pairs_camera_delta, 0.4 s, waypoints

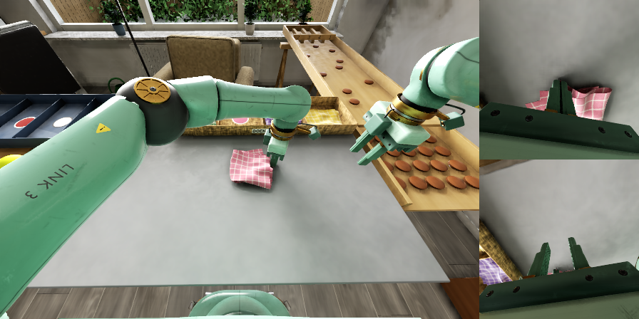R 314 -13 416, -12 62 78, 1 78 -62, 34. L 114 8 532, -2 66 75, -35 70 -63, 1. Base. Head 0 52. Camera 1206, 0 -62 -78

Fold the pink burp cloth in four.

R: position x=+0 y=+0 z=+0 rotation rx=+0.0 ry=+0.1 rz=+0.0 | L: position x=-3 y=-15 z=-14 rotation rx=+3.0 ry=+3.2 rz=+1.7 grip=+1 | base forward=+0 left=+0 turn_left=+0.0 | head pan=-0.1 tilt=+0.0
